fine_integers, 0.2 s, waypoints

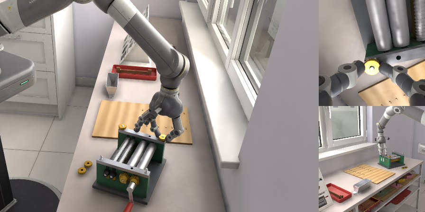R 633 261 147, 0 0 -100, -99 14 0, 21, tips 0 -23 175, 30 95 176, 0 21 177, -30 95 176. Base. Camera 961 -597 858, -32 78 -54, 89 44 10
63317,26149,14668,20639,-23678,22,2147,0,-2335,17498,3035,9462,17633,0,2142,17741,-3034,9503,17649,0,0,0

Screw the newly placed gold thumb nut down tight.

63344,26141,14616,20515,-23778,5,879,0,-2435,17498,3034,9435,17644,0,2242,17741,-3034,9464,17667,1,1,1
